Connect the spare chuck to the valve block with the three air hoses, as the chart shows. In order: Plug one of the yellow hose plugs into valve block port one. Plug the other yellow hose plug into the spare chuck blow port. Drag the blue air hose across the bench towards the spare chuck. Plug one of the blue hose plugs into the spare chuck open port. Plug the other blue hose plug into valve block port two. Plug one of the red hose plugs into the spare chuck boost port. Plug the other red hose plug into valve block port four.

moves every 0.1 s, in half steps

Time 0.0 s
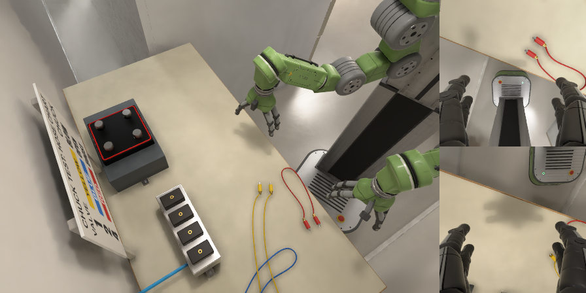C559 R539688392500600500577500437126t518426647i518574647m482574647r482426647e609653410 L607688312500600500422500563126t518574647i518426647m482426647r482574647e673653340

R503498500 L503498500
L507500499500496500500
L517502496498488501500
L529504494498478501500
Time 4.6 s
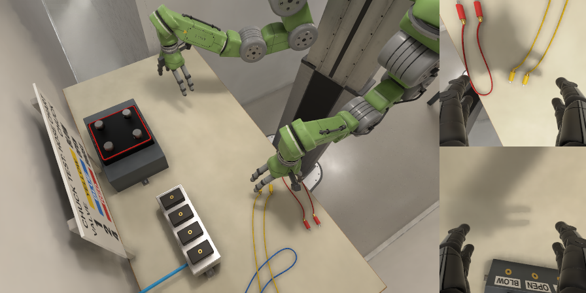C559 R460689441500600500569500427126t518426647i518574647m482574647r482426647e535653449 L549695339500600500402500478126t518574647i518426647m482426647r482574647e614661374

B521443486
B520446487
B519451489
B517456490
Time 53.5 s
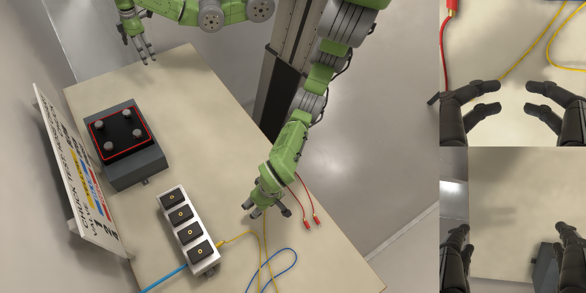C559 R426676468500600500564500423126t518426647i518574647m482574647r482426647e498640473 L541709321499600499417499445033t518524630i518476630m482476631r482524631e576663388

L526506525502534499500
L526508525502534499500
L528508526500536500500
L527508529500536500500
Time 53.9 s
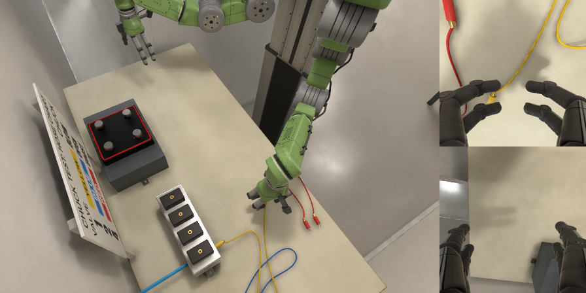C559 R426676468500600500564500423126t518426647i518574647m482574647r482426647e498640473 L546711327500600500405499469033t518524630i518476630m482476631r482524631e580662394

L526508528500534500500
L524508525500530500500
L521506522500524500500
L517504517500518500500
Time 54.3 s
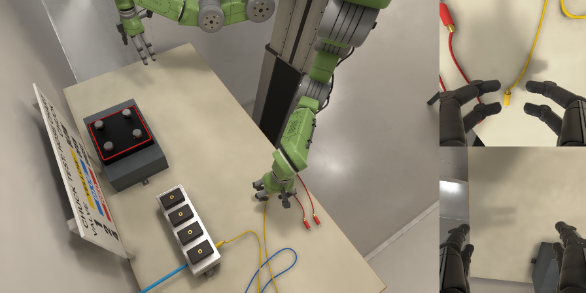C559 R426676468500600500564500423126t518426647i518574647m482574647r482426647e498640473 L551712332499600500400499491033t518524630i518476630m482476631r482524631e583662401

L513504512500514500500
hold
hold
hold
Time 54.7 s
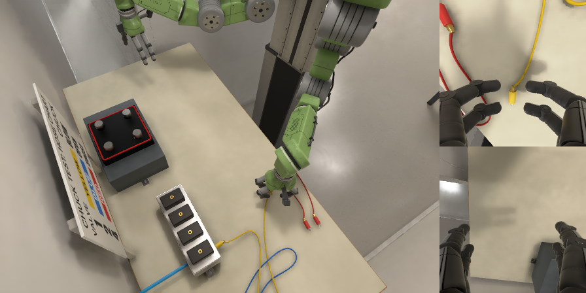C559 R426676468500600500564500423126t518426647i518574647m482574647r482426647e498640473 L553713334499600500400499497033t518524630i518476630m482476631r482524631e584661403

L501500502500502500500
L500502503502504499500
L498504501502506499500
L498506501500508500500
